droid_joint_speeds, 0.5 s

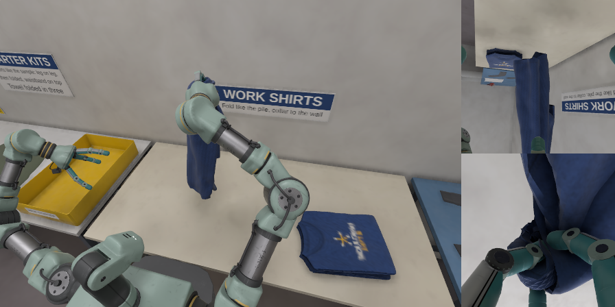R joints 135 22 -75 85 -140 89 134, 569 -41 710, 95 26 -18, -21 94 25, 13, tips 0 5 144, 14 11 145, -18 10 142. L joints 112 79 -69 92 -88 117 47, 408 387 420, 32 -67 -67, 64 67 -37, 142, tips 0 82 147, 71 -41 147, -71 -41 147. Torso joints 322. Base. Camera -83 -312 1045, 72 22 -66, 26 -97 -4

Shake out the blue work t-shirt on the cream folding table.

[0.11, -0.13, -0.10, -0.42, 0.23, -0.17, -0.19, 0.87, 0.000, 0.000, 0.000, 0.000, 0.000, 0.000, 0.000, 0.000, 0.000, 0.00, 0.00, 0.00, 0.01, 0.00, -0.01, 0.01, 0.00, 0.000, 0.000, 0.000, 0.000, 0.000, 0.000, 0.000, 0.000, 0.000, 0.001, 0.000, 0.000, 0.000]
